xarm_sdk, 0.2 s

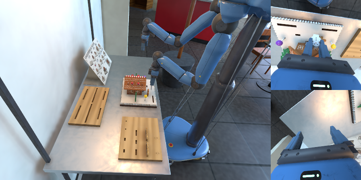R 583 -255 239, 0 0 -100, 0 100 0, 94. L 391 130 140, 3 8 -100, -26 96 7, 25. Base. Camera 243 1095 872, 21 -73 -65, -94 -33 7
right.set_servo_cartesian([583.4, -255.0, 239.5, -179.9, 0.1, -180.0])
right.set_gripper_position(850)
left.set_servo_cartesian([390.9, 129.7, 139.8, 176.1, 2.7, -164.8])
left.set_gripper_position(222)
base.move(0.0, 0.0, 0.0)

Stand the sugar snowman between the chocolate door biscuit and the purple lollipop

right.set_servo_cartesian([583.6, -255.0, 239.3, -180.0, 0.1, -180.0])
left.set_servo_cartesian([416.8, 86.1, 134.4, 178.0, 5.6, -162.7])
left.set_gripper_position(5)
base.move(-0.1, 0.0, 0.0)
